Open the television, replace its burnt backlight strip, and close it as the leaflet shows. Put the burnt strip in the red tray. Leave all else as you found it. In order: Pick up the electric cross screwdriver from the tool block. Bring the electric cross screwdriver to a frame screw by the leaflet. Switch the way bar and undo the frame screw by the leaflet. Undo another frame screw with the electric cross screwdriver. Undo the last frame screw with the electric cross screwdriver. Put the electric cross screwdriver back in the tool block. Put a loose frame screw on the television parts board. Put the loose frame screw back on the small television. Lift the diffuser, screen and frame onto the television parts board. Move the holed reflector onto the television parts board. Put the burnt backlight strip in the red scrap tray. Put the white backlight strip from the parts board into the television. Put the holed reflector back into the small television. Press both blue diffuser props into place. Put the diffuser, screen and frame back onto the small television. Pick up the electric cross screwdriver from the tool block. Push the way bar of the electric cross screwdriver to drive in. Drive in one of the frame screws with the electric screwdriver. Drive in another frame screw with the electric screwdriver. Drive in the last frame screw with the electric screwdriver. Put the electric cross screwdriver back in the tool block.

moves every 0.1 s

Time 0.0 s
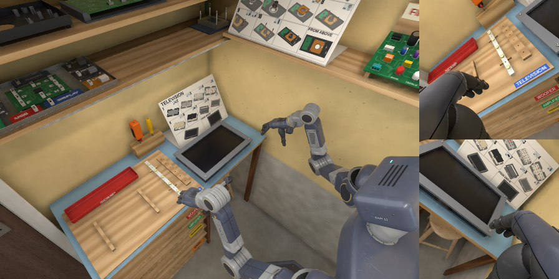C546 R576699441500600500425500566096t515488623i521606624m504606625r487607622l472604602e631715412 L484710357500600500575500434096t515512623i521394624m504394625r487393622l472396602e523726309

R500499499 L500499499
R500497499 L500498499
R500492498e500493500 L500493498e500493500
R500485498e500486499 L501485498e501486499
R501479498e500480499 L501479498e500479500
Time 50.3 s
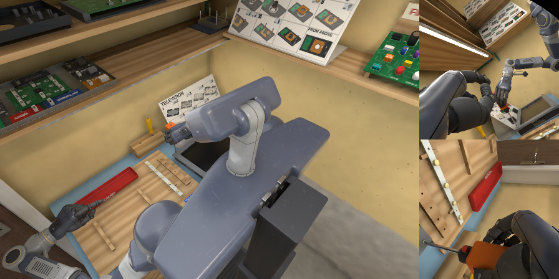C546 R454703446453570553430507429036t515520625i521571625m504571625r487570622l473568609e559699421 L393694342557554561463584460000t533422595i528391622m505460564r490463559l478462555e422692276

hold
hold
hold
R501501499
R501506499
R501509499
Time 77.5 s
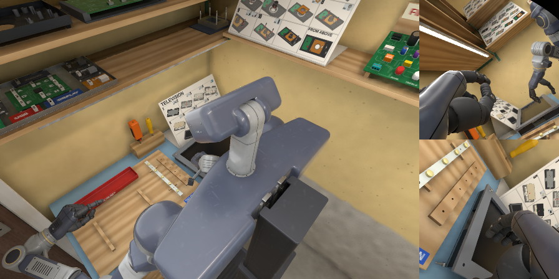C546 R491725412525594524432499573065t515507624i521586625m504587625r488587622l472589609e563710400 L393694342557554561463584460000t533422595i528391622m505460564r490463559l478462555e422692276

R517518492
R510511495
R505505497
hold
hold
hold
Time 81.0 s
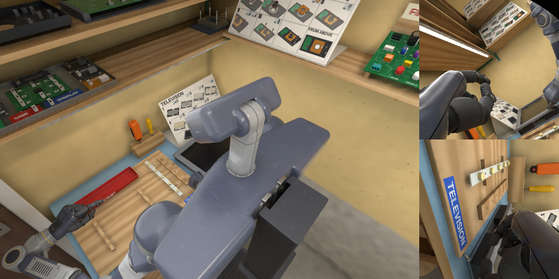C546 R489739404533570563411500546010t518530607i517566608m506543574r490540566l478539560e557708407 L393694342557554561463584460000t533422595i528391622m505460564r490463559l478462555e422692276

R506517509501499499500t500499499
R506516509t500501499i500498500
R505513509t500500499
R504509506t500503499i501495498m500500497r500501498l501500498
Rt500501500i500499499m500501500r500501500l500500499
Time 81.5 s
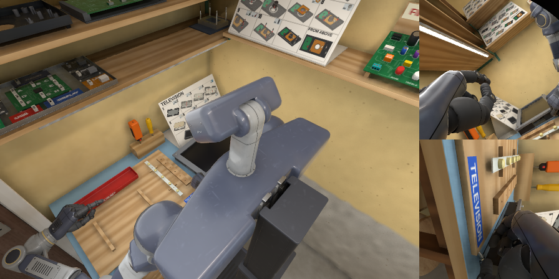C546 R491747409533569564411500546009t517529606i518563608m506543573r490540565l479539560e559705412 L393694342557554561463584460000t533422595i528391622m505460564r490463559l478462555e422692276

Rt500503500i500497499m500500499r500500499l500500498
Rt500500501i500502501m500500502r500500501l500500501
Ri500501501
R502501502r500500501
R504505504
R505506505
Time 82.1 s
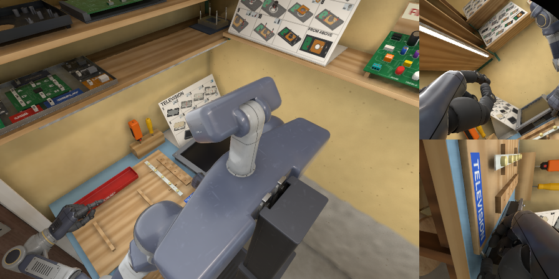C546 R491748409533570564411500546008t518530607i518563608m506543574r490540566l479539560e560705413 L393694342557554561463584460000t533422595i528391622m505460564r490463559l478462555e422692276

R504505503
R502504501
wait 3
Rr500499501
hold
hold
R502500501
Rt500505500i500495500
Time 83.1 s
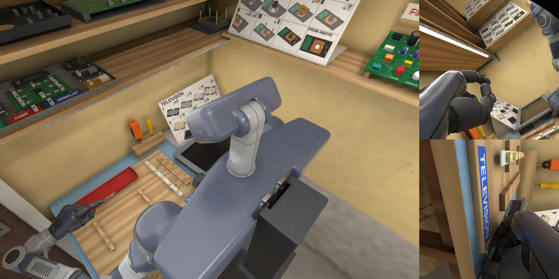C546 R492750410533570564411500546008t517530607i518563608m506543574r490540566l479539560e560704413 L393694342557554562463584460000t533422595i528391622m505460564r490463559l478462555e422692276

hold
Ri501495500
Rt500502500i501494500r500501500
Ri501494500
Rt500501500
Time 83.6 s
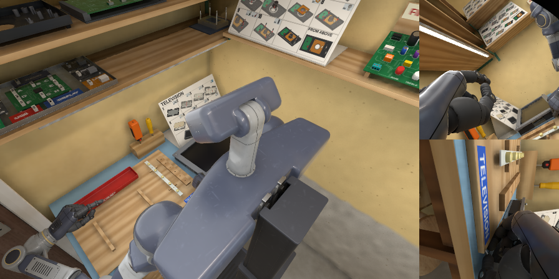C546 R492750410533569564411500546000t517536607i519557609m506543574r490540565l479539560e560704413 L393694342557554562463584460000t533422595i528391622m505460564r490463559l478462555e422692276

Rt500502500i501494499
R502501500t500503500r500500501
Rt500499499i500498499
R502501500t501502498i501496498m500500499r500500499l500500499
Rt501503497i501495497m500500497r500500497l501500497
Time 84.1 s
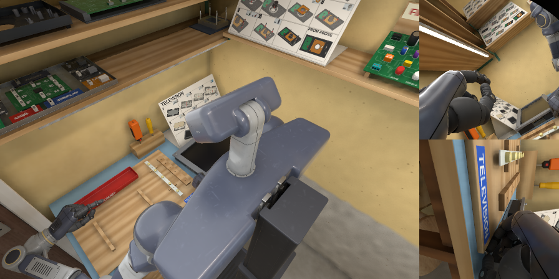C546 R492749410533569564411500546000t517536607i519554609m506543574r490540566l478539560e560704413 L393694342557554562463584460000t533422595i528391622m505460564r490463559l478462555e422692276

hold
Rt500504498m500500497r500500497
R502500500m500500497r500500497l501500497
Rm500500497
Rm500500497r500500497
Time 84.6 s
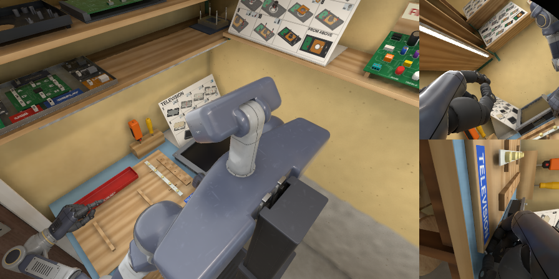C546 R492749410533570564411500546000t517536606i519554609m506543569r490540561l479539555e560704414 L393694342557554561463584460000t533422595i528391622m505460564r490463559l478462555e422692276

R502501500t501504498m500500497r500500497l500501498
hold
hold
Rm500501498r500501499l500501499
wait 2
R501498500r499501499
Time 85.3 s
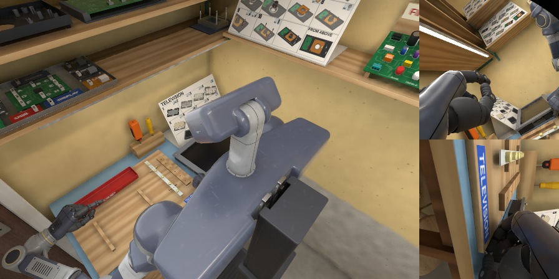C546 R492749410533569564411500546000t517536606i519554609m506544564r490541558l479541553e560704414 L393694342557554562463584460000t533422595i528391622m505460564r490463559l478462555e422692276

R501497500
R501496500
R501495499t500503499i500497498m500500501r500500501
R500494498m500500502l500500501
R500493498m500500503r500500502
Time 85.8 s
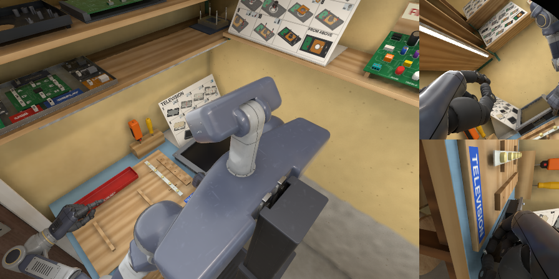C546 R492747410533570564411500546000t518535607i519554608m506544565r490542558l478541553e560704413 L393694342557554561463584460000t533422595i528391622m505460564r490463559l478462555e422692276

R500493498l500499502
R500495498
R501497499
hold
hold
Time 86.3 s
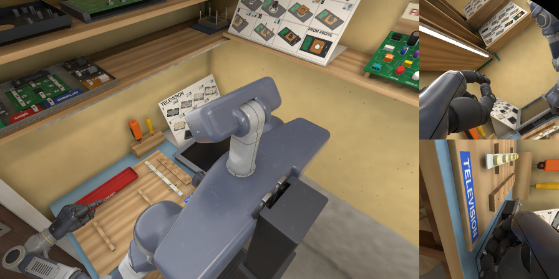C546 R491745409533570564411500546000t517535607i519554608m506544567r490542560l478540555e559704413 L393694342557554561463584460000t533422595i528391622m505460564r490463559l478462555e422692276

hold
R497492498500499501500
R491485496500498501500
R483485493500494500500
R476489491500489500500
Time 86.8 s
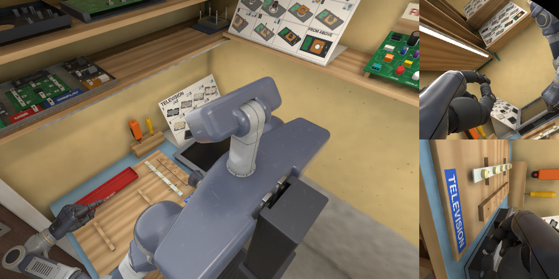C546 R485740407528570566408500540000t517535607i519554608m506544567r490542560l478540555e557706412 L393694342557554561463584460000t533422595i528391622m505460564r490463559l478462555e422692276

R468494488500483500500
R462498487501479500500e490502499
R461500488501477501500e492500502
R462501488500476501500
R462501487499475500500i501496498
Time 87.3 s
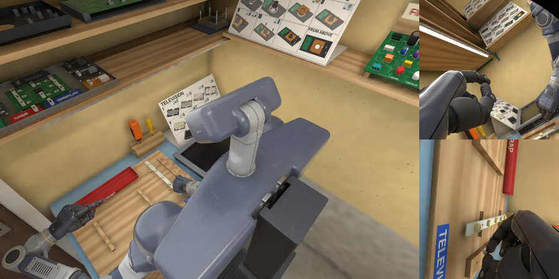C546 R463739401501569572400500501000t517535607i519554608m506544567r490542560l478540555e552707411 L393694342557554561463584460000t533422595i528391622m505460564r490463559l478462555e422692276

R462499486500475501500t501504498m500500499r500500499l501501499
R462498486500476501500t501505498
R464499486499478501500t500505497m500500498r500501498l501501498
R470503488499483501500
R476509492500488501500l500500499
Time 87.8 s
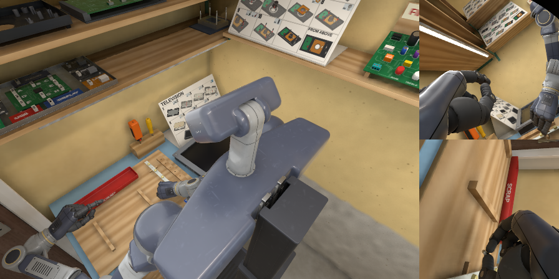C546 R443740393474569567407500464000t517538605i519552607m506544565r490542558l479541553e544704416 L393694342557554561463584460000t533422595i528391622m505460564r490463559l478462555e422692276

R483514495
R489516497t500502500i500497499m500500499r500500499
R502499500500500500500
hold
Rt501502499i501497498
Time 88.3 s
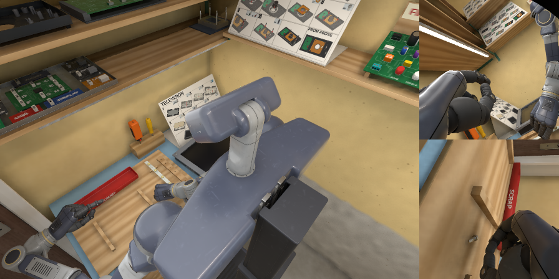C546 R440742393472569567408500461000t517539605i519551607m506544564r490542557l478541552e541704415 L393694342557554562463584460000t533422595i528391622m505460564r490463559l478462555e422692276

Rt501503499
hold
Ri500497499
R498506500
R495515499499500501500
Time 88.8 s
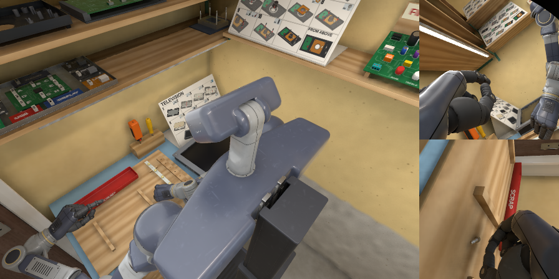C546 R439744393472569567408500461000t518539605i519550608m506544564r490542557l478541552e541705415 L393694342557554561463584460000t533422595i528391622m505460564r490463559l478462555e422692276

R496514499
R499506499
R500501500500499500500
hold
hold
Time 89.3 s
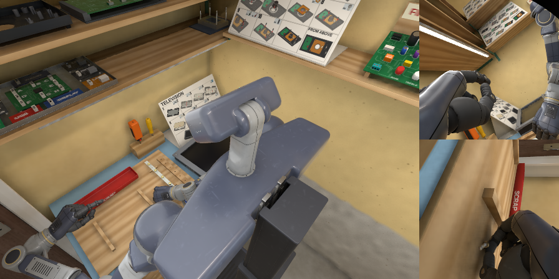C546 R438747393471570566408500460000t518539606i519550608m506544564r490542557l478541552e541705414 L393694342557554561463584460000t533422595i528391622m505460564r490463559l478462555e422692276

R501492502499500500500t500501500i500500499m500500502r500500501
R500483504498499499500t500494501i499509500r500500502l501498502
R501484504494496494500t500489500i498517500m500499507r500498506l501498506
R502491502488493488500t500488500i498517500m500500505r500499504
R503496500483490484500t499490501e489480523
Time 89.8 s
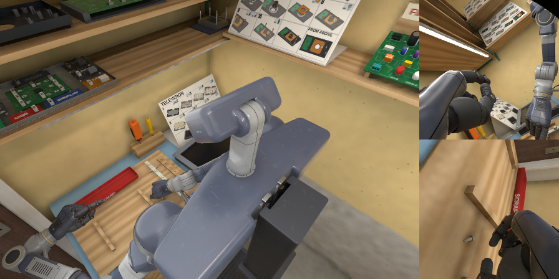C546 R438742394476581554412506453012t518528606i517567607m506543570r490541563l479539558e538701421 L393694342557554562463584460000t533422595i528391622m505460564r490463559l478462555e422692276

R503497499480489481500t499494501m500500505r500500502l500500502e490485516
R502497498478488480500m500500504e488492507
R502498497477487480500r500500502e483491506
R502499497477486479500r500500502
R502499498476487479500
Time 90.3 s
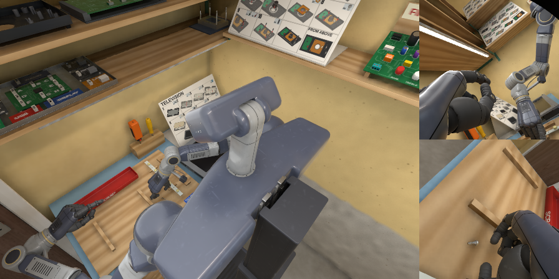C546 R440742391503599514430512430017t517524607i517569607m506544574r490541565l479539559e530693427 L393694342557554562463584460000t533422595i528391622m505460564r490463559l478462555e422692276

R502499498476487479500r500499501
R502500497477487479500
R501499497478488481500
R501500497481490483500
R501503498486492488500
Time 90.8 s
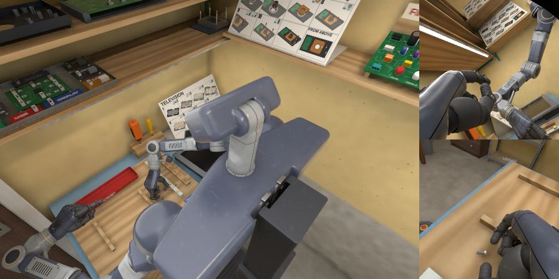C546 R441742388538590480450502413017t517524607i517569607m506544574r490540566l479539559e510686424 L393694342557554561463584460000t533422595i528391622m505460564r490463559l478462555e422692276

R502507499492495493500
R502507500
R502504500
hold
R502500500500500500500
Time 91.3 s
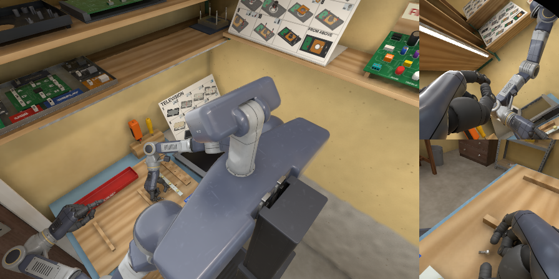C546 R441744388542588477453500412017t517524607i517569607m506544574r490540566l479539559e504685420 L393694342557554561463584460000t533422595i528391622m505460564r490463559l478462555e422692276

hold
hold
R502504500
R502508499
R503509498500501500500
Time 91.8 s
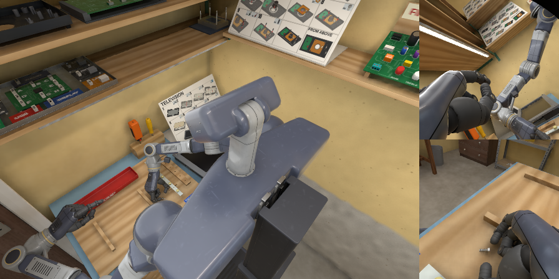C546 R442747388542588477453500412017t517524607i517569607m506544574r490540566l479539559e504685419 L393694342557554561463584460000t533422595i528391622m505460564r490463559l478462555e422692276

R503508498
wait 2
R502502500
Rt500502499i500499500
Rt500504498i500497499m500500498r500500498l500501499
Rt500505499i501496499m500500497r500500497l501500497
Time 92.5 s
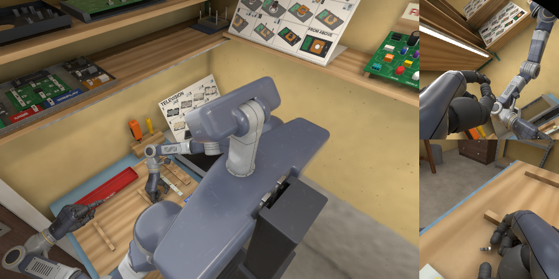C546 R442748388542588477452500412017t518524606i517568607m506544574r490540565l479539559e504686419 L393694342557554561463584460000t533422595i528391622m505460564r490463559l478462555e422692276

Rm500500497r500500497l501500497
Rt500503500i500498500m500500497r500500497l501500497
Rt500502500i500498500m500500497r500500497l500500498
Ri500499500m500500497r500500497l500500498
Rt500501500i500498500m500500497r500501498l500501498
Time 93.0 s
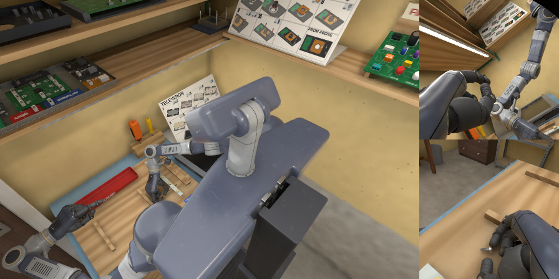C546 R442749388542588477452500412009t518530605i518564606m506544569r490540561l479539555e504686419 L393694342557554561463584460000t533422595i528391622m505460564r490463559l478462555e422692276

Rt500501500m500500497r500501498
Rt500502500i500498500l500501499
Rt500503500i500497500m500501498r500501499l500501499
Rr499501499l500501499
Rt500499501i500501501m500500508r500499507l500499506
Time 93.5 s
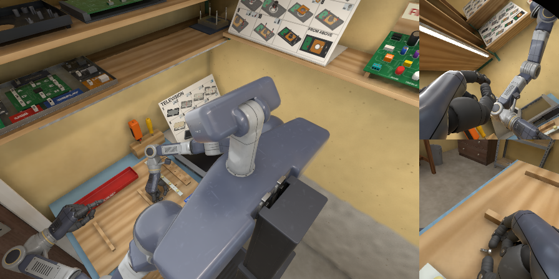C546 R442749388542588477452500412005t518533606i518561607m506545565r490541559l478541553e504686419 L393694342557554561463584460000t533422595i528391622m505460564r490463559l478462555e422692276

Rt500502500i500499500m500499507r500499506l500498505
Rt500499500i500500501m500499507r500499506l500499506
Rt500502499i500497499m500500501r500501500l501500501
Rt500499501i500500501m500500502r500500502l501500501
Rt500499501r500500501
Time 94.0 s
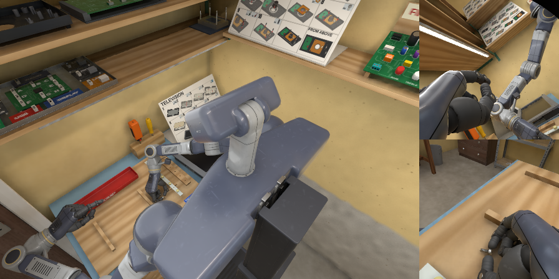C546 R442749388542588477452500412003t518534606i518560607m506543573r490540565l479539559e504686419 L393694342557554561463584460000t533422595i528391622m505460564r490463559l478462555e422692276

Rl500500501
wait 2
R501500500
R501501500
R502502499
hold
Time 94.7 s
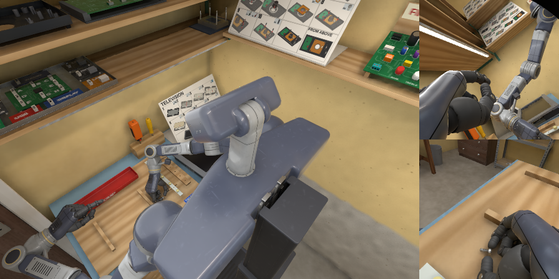C546 R442749388542588477452500412005t518533606i518561608m506543574r490540566l479539560e504686418 L393694342557554562463584460000t533422595i528391622m505460564r490463559l478462555e422692276

R502501500t499505500i500495500
hold
hold
Rt500502500i501495500
R502500500t500498499i500499499
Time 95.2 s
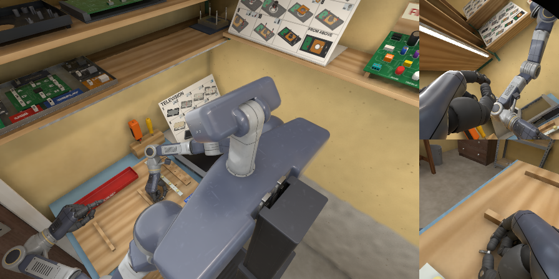C546 R442749388542588477452500412000t518536606i519556608m506543574r490540566l479539560e504686418 L393694342557554561463584460000t533422595i528391622m505460564r490463559l478462555e422692276

Rt500500498i500497498m500500498r500500498l500500498
Rt500501498i500498498m500500497r500500497
R502500500t500503499m500500497l501500497
Rt500501500i500499500m500500497r500500497
Rm500500497l500500498
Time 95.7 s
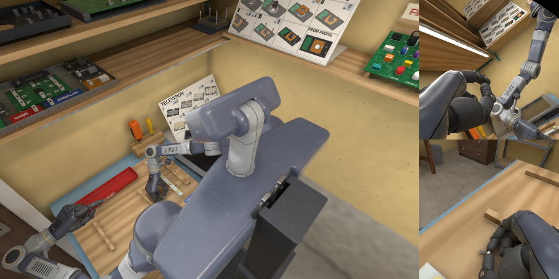C546 R442749388542588477452500412000t518536605i519556607m507543570r490540562l479539556e504686418 L393694342557554561463584460000t533422595i528391622m505460564r490463559l478462555e422692276

Rr500501498l500501498
Rt500501500
hold
R501499500
R501498500
R502496499
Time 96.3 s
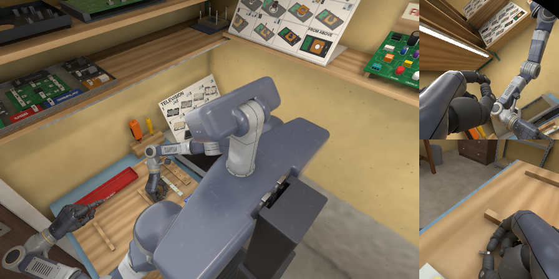C546 R442749388542588477452500412000t518536605i519555607m507543569r490541561l479540555e504686418 L393694342557554561463584460000t533422595i528391622m505460564r490463559l478462555e422692276

R502495500t500502500i500498500
R502495500
R501493499
R501493499t501502499
R502494500i501497499
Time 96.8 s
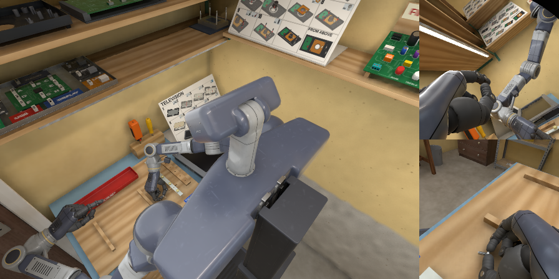C546 R442746387542588477452500412000t518536606i519555608m507543569r490541561l479540555e504686419 L393694342557554561463584460000t533422595i528391622m505460564r490463559l478462555e422692276

R502495501
hold
hold
hold
R503490499501499504500
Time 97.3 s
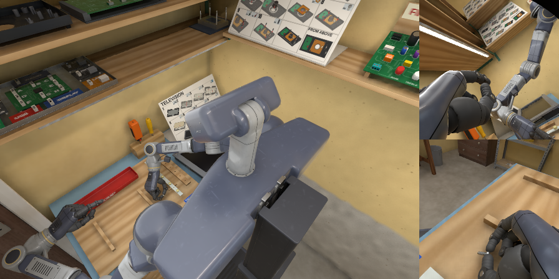C546 R442745388542588477452500412000t518536606i519555608m507543569r490541561l479540555e505686420 L393694342557554561463584460000t533422595i528391622m505460564r490463559l478462555e422692276

R504479499501497509500
R507474501502496513500
R511474504502495516500
R518481508502494519500e536508513
R524489513503494521500e544512510
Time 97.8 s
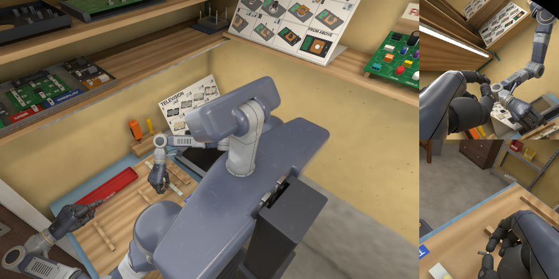C546 R447733390515598484462491408000t518536606i519555608m507543569r490541561l479540555e519689427 L393694342557554562463584461000t533422595i528391622m505460564r490463559l478462555e422692276

R528493516503493522500
R529494517503493523500
R530495517503493523500
R530496517503493522500t500504499i500497498m500501499r500501499l500500499
R530496518503492522500m500501498r500501498e543515481
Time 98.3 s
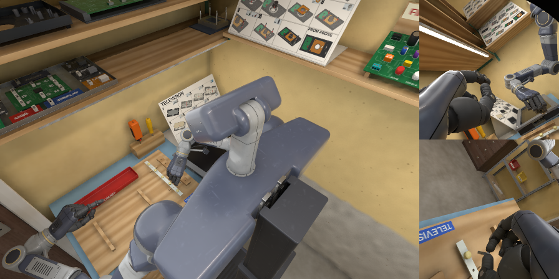C546 R460730400474596490480484403000t518536606i519555608m507544568r490541560l479540554e547699422 L393694342557554562463584461000t533422595i528391622m505460564r490463559l478462555e422692276

R530496519503492522500t500505498i500496497m500500497l500501498e540513478
R531497520503493522500m500500497r499501497e537513472
R532498519503493522500m500500497l500501498e532512468
R535501515503493521500e527511465
R537503512502494519500m500501498r500501498l500500498
